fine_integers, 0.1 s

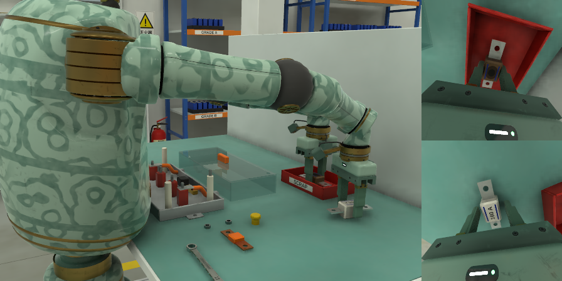R 622 -61 22, 0 0 -100, -5 100 0, 54. L 629 144 28, 0 0 -100, 96 28 0, 33. Base. Camera 117 -886 392, 19 96 -22, 98 -20 0
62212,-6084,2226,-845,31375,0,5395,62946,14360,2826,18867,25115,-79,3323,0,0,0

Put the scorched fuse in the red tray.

62268,-6080,2157,-850,31358,-3,5395,62913,14336,2792,18851,25124,-88,2314,24,-16,-4
